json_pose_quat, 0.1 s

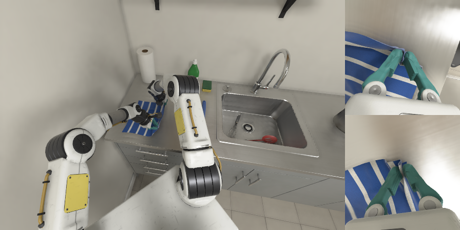R 568 -369 956, 15 -33 -93, -75 -65 11, 2. L 439 -231 966, -14 -46 -88, -66 71 -26, 2. Camera 6 -45 1657, 51 -35 -79, -57 -82 0
{"right": {"position": [0.568, -0.369, 0.956], "rotation": [0.121, 0.898, -0.398, 0.139], "gripper": 0.002}, "left": {"position": [0.439, -0.231, 0.966], "rotation": [0.147, 0.329, -0.912, 0.197], "gripper": 0.002}}

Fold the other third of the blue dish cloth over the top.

{"right": {"position": [0.578, -0.362, 0.956], "gripper": 0.005}, "left": {"position": [0.450, -0.220, 0.967], "rotation": [0.165, 0.325, -0.908, 0.208]}}
